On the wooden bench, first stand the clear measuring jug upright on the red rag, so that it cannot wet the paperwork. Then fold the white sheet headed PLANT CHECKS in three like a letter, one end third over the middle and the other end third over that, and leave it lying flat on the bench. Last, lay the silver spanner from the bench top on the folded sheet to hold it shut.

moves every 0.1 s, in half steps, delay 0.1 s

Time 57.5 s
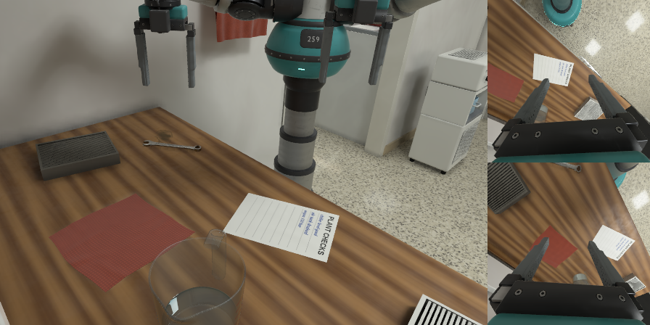C530 R463560426500600499600500496080e434511486 L549553413501600500600499496080e609503440

hold
R500504500 L500504500
R500518500e500518500 L500518500e500518500
R500534500e500534500 L500534500e500536500
R500546500e500544500 L500546500e500544500
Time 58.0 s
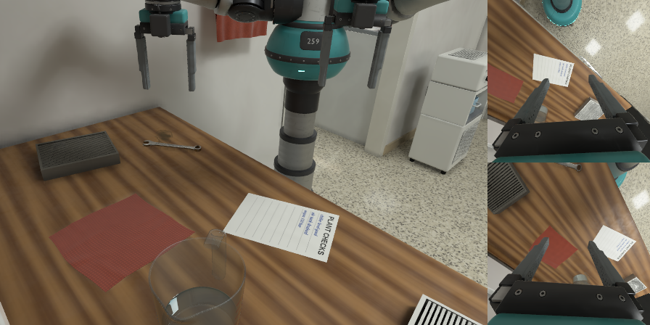C530 R463564426500600499600500496080e434515486 L549557413501600500600499496080e609507440

R500552500e500546500 L500552500e501546499
R500548500e500544500 L500548500e501546499
R500542500e500542500 L501542499e500542500
R500540500e500542500 L500540500e500540500
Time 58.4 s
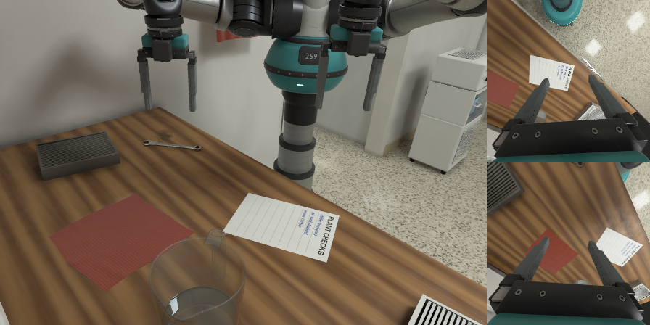C530 R463575425500600499600500496080e433525486 L549568413501600500600499496080e610517440

R500540500e500540500 L500540500e500540500
R500536500e500538500 L500536500e500538500
R500524500e501534499 L500524500e499532501
hold
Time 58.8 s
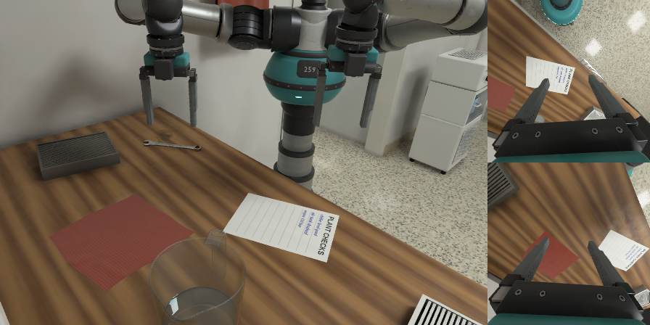C530 R463582426500600499600500496080e434534486 L549575413501600500600499496080e609525440

hold
L500500500
hold
hold
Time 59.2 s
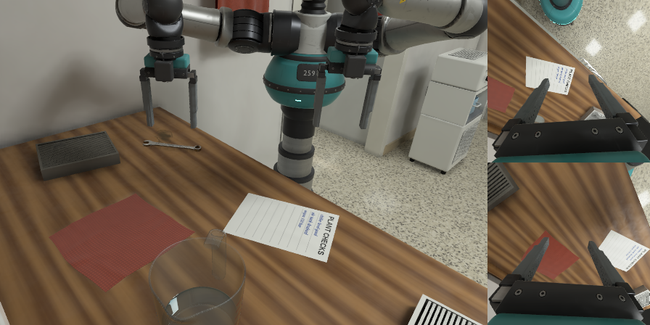C530 R463582425500600499600500496080e434534486 L549575413501600500600499496080e609525440

R519502455484496499496
R540502409469492498493
R549502390465490500500
R546500390463488499496e524488459
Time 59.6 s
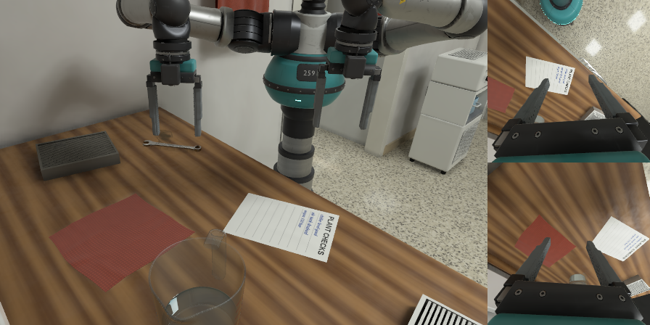C530 R470583410501598482600499501073e437532479 L549575413501600500600499496080e609525440

R546498393463488499500
R546498393463490499497
R548498392462490497500
R548496392462490497496
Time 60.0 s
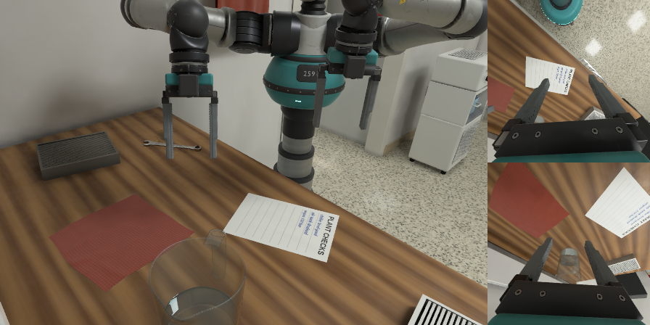C530 R479582389504591460600500509066e441531472 L549575413501600500600499496080e609526440

R548496392462490497500
R549496393462488497497e532508456
R549496393463488499500e538512453
R548494395463490499496e540518453
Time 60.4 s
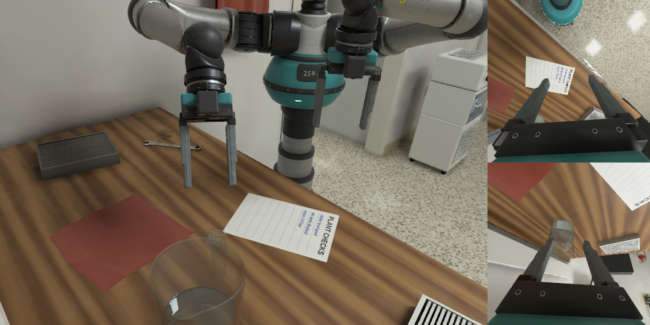C530 R491581363510575435598502518059e450534460 L549575413501600500600499496080e609525440

R548494395462490497500e543522456
R544494402464490497500
R527496441477494498500
R510496480
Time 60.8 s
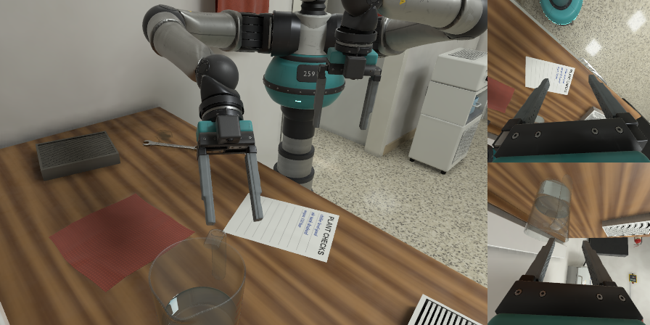C530 R500581344516558420597506523055e459538451 L549575413501600500600499496080e609526440

R500498497
hold
hold
hold
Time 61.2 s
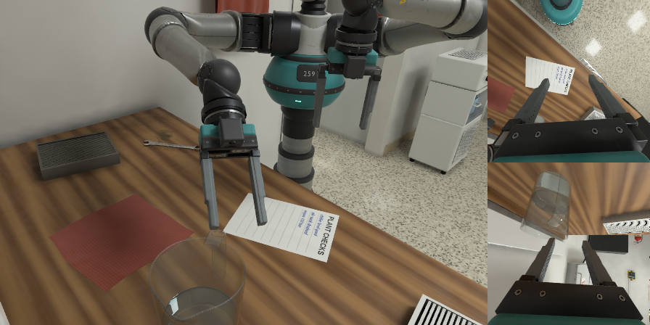C530 R500580344516557420597506523055e459539451 L549575413501600500600499496080e609526440

hold
R497500500
hold
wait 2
R503516479
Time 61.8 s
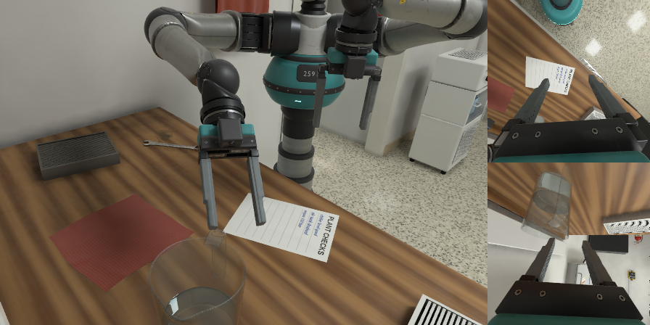C530 R499580344516557420597506523055e459539451 L549575413501600500600499496080e609526440

R505532459
R506540452
R505536453
R505534456
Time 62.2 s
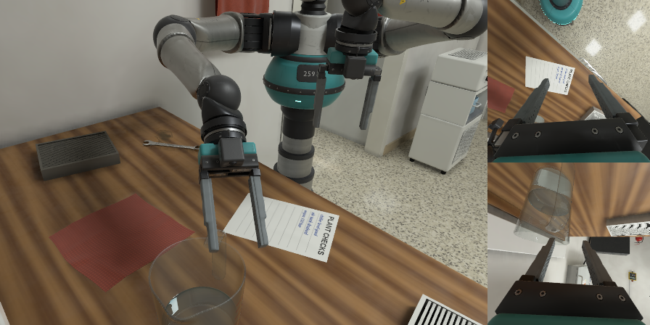C530 R500587335516558420597506523055e468544445 L549575413501600500600499496080e609526440

R507532457
R506526464
R504520472
R502512483
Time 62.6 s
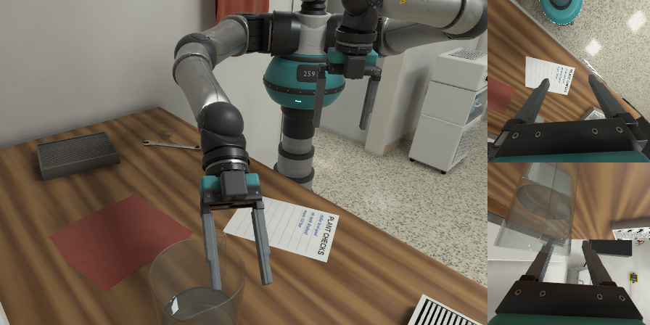C530 R502593328516558420597506523055e476550441 L549575413501600500600499496080e609526440

hold
hold
R500500500499500501460
R500500500499500501460
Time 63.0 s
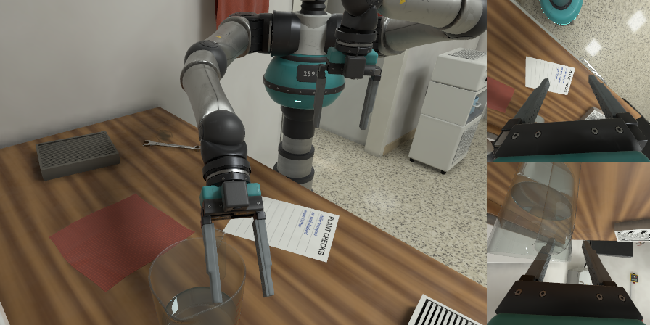C530 R502594325516557420597506523054e481552440 L549575413501600500600499496080e609526440

R500498500500500500460
R499498499500500500460
hold
hold
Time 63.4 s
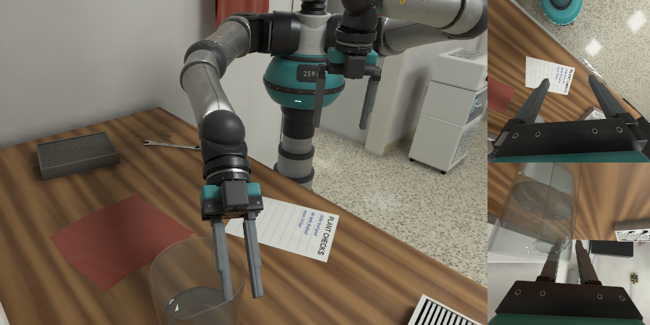C530 R502594325515557419597507523019e481552440 L549575413501600500600499496080e609526440

hold
hold
hold
hold
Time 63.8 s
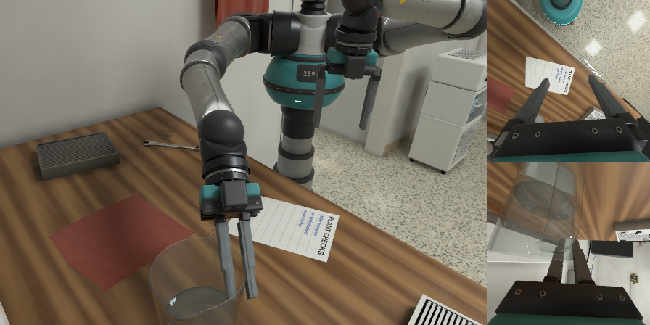C530 R501594325515557420597507523015e481552440 L549575413501600500600499496080e609526440

R503484500
R503468500
R499452499
R499452501
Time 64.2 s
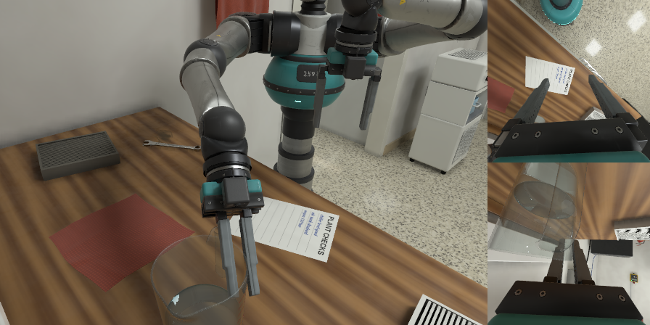C530 R502591325516558420597505523015e480550440 L549575413501600500600499496080e609526440

R500468500
hold
hold
hold
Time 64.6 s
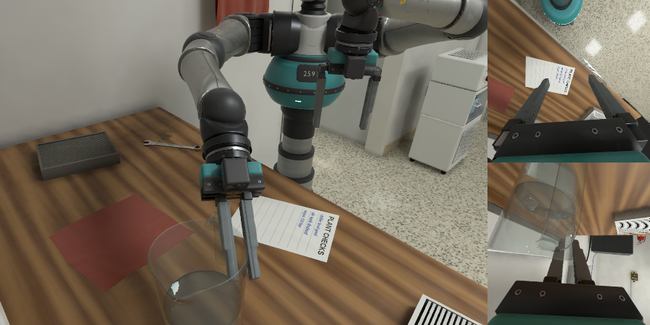C530 R502586325516557420597506523015e480548440 L549575413501600500600499496080e609526440

hold
hold
hold
R501494501
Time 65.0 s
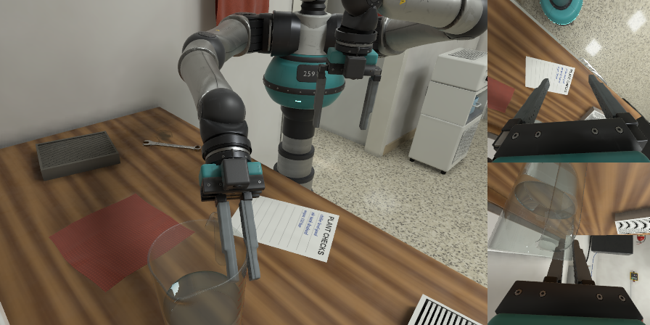C530 R502586325516557420597506523015e480548440 L549575413501600500600499496080e609526440

hold
R500496500
hold
R500498500500500503500
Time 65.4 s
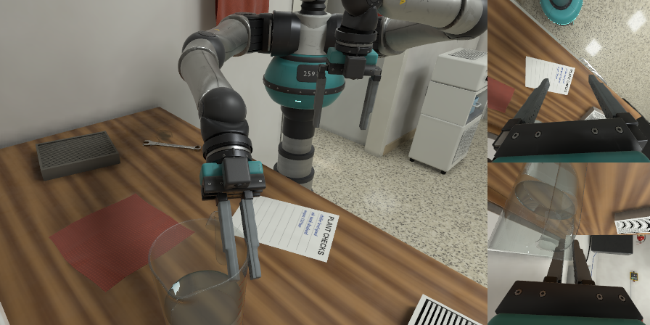C530 R502586325516557420597506523015e480548440 L549575413501600500600499496080e609526440

R489490512500504503500
R469480531500510503500
R447476549499516501500
R440482559499518501500
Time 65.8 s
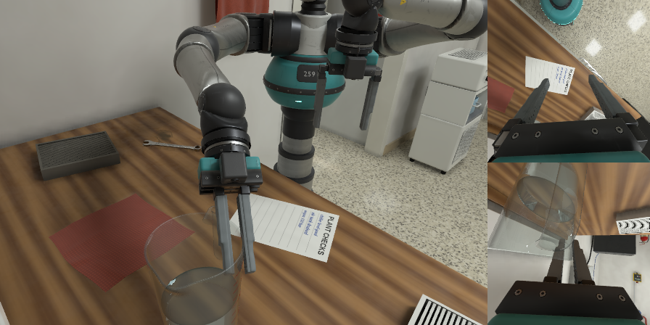C530 R497583330511557419598507518015e470542444 L549575413501600500600499496080e609526440

R438490565499520501500
R433494566501522501500
R431496567501522501500
R429496568499522501500
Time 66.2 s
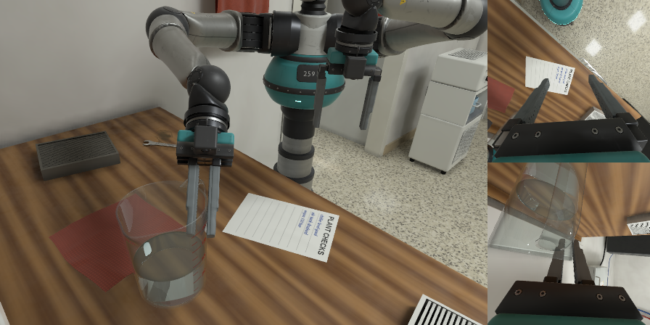C530 R483582344498558418600506502015e455537455 L549575413501600500600499496080e609526440

R431498569499522501500
R431496569500522503500
R431496569500522503500
R429496568500522503500
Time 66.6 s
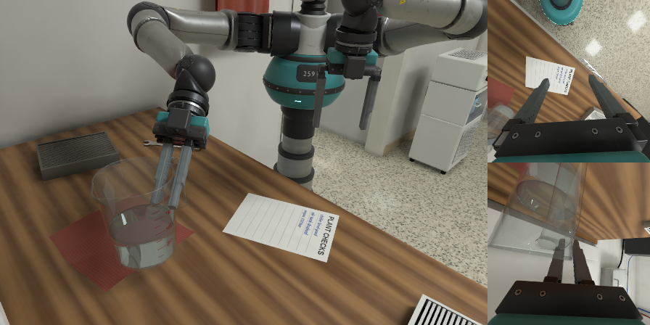C530 R468581359484557419599506485015e443538467 L549575413501600500600499496080e609526440

R433502564501522501500
R443508556501520501500
R461522540500514503500
R480536519e492510512
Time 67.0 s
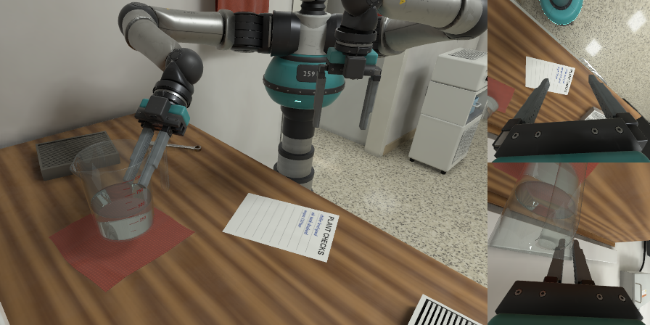C530 R455583372472557423595506470014e437541476 L549575413501600500600499496080e609526440

R493536507e499504501
R500516503
R501500501
hold
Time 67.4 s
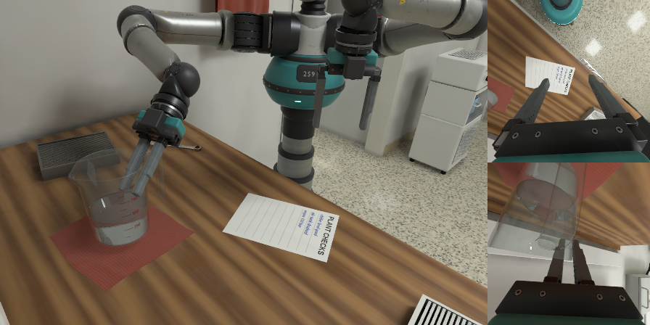C530 R454589373471557423595506469014e436541476 L549575413501600500600499496080e609526440

R500496500501500501500
hold
hold
R500512503
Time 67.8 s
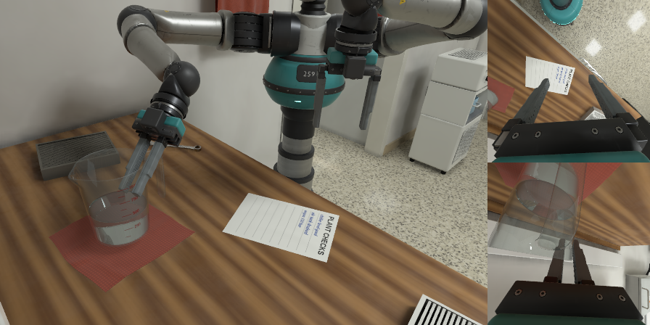C530 R454589373471557423595506469014e437541476 L549575413501600500600499496080e609526440

R500524503
R500524503
R500514500500500500531
hold
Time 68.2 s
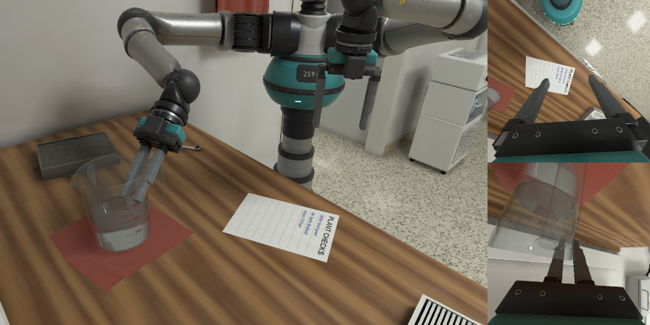C530 R454593373471557423595506469014e437543475 L549575413501600500600499496080e609526440

R499504501
hold
hold
hold
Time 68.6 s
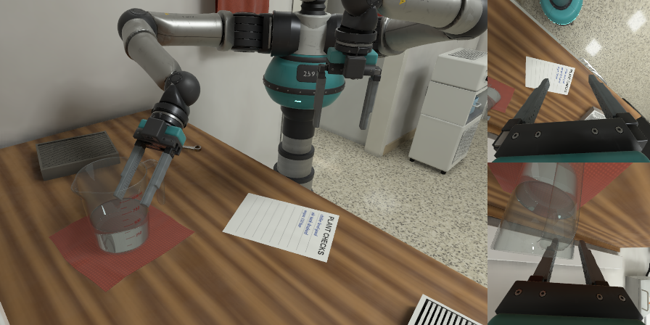C530 R453594373471557423595506469045e437543475 L549575413501600500600499496080e609526440

hold
hold
hold
R509480522 L508512491493518507500
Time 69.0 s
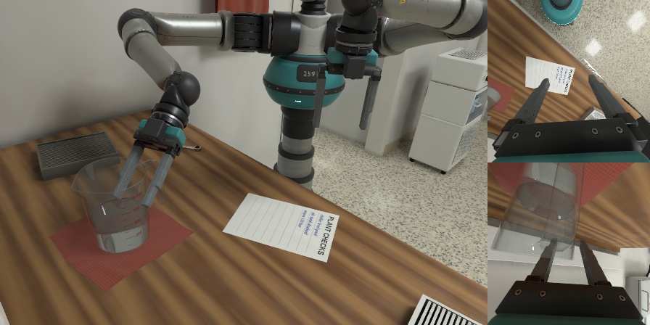C530 R453594373471557423595506469045e437543475 L549575413501600500600499496080e609526440

R517458546 L516526480485536516500
R522450556 L522530479482542519500
R523452551503500500505 L519528479482544519500
R534464542507500498500 L516528480482544519500e556530519
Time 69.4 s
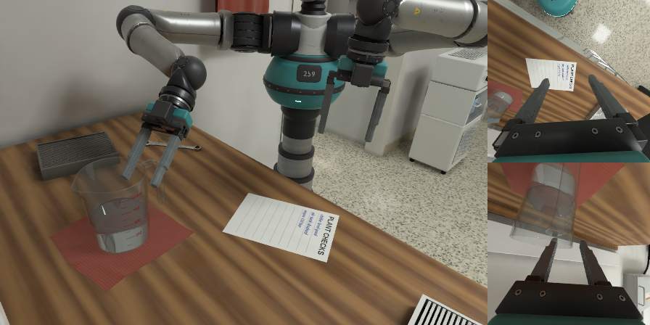C530 R457585383471557423595506469045e433541483 L552581409488599491595509470080e621533442

R551478530513502495514 L519528479482542519500e553530522
R576496515519504491500 L520528481482542519500e552540523
R592512503528504488515 L519530479482542519500
R599518499531502487500 L518528481481542518500
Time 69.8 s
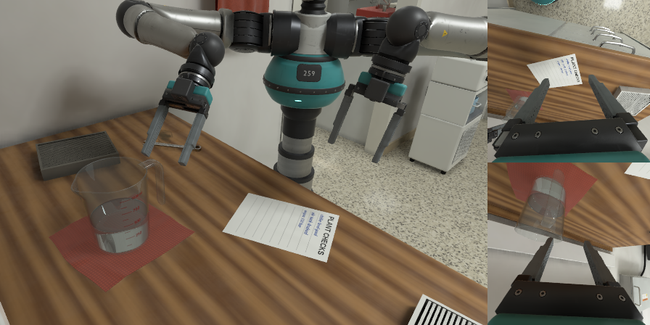C530 R471582388473567431595505468066e439535474 L556587405470594486578516439080e633541448

R600522500533502487509 L519528482481542518500
R598526500532504486500 L519528482484544518500
R599530499529504486500e568486435 L519528482484544518500
R595538500528502488500e572492439 L518528484482542519500
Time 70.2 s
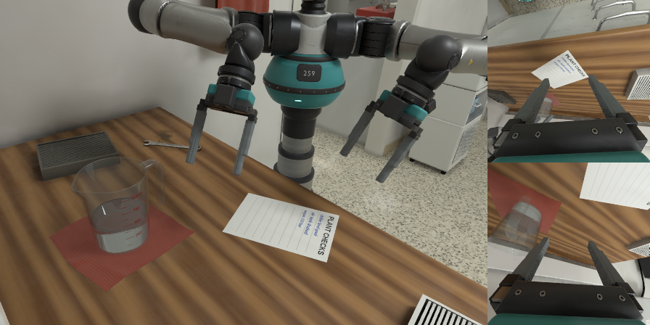C530 R490586388479582447594503467080e449532461 L560593402454588486555516418080e639548452

R593540502528502488500 L518526487482542519500
R593542499528502488500 L519530485481544518500
R591544499528502488500 L519538485481544518500
R592546500528502488500 L518552487482542519500
